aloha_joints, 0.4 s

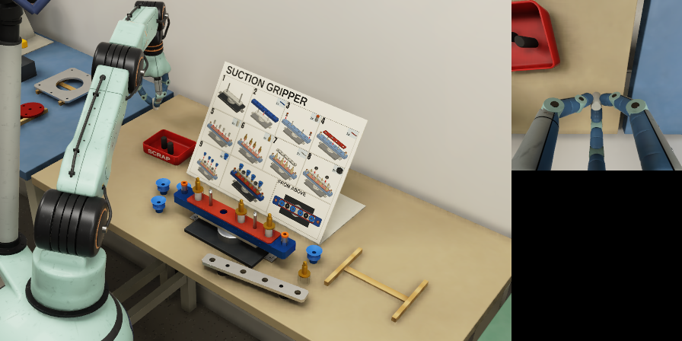R joints -49 51 43 -8 80 -26, 428 501 922, -1 0 -100, 24 97 0, 11, tips 0 -15 146, 11 7 146, -11 6 146. Torso joints 191. Base. Camera -428 -1112 1966, 49 65 -58, 81 -59 2
[-0.856, 0.891, 0.744, -0.137, 1.391, -0.454, 0.08, 0.000, -0.015, 0.146, 0.011, 0.007, 0.146, -0.011, 0.006, 0.146, 0.191, 0.000, 0.000, 0.000]

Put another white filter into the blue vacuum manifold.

[-0.796, 0.577, 1.180, -0.134, 1.265, -0.497, 0.00, 0.000, -0.004, 0.141, -0.003, -0.002, 0.137, 0.003, -0.001, 0.138, 0.191, 0.000, 0.000, 0.000]
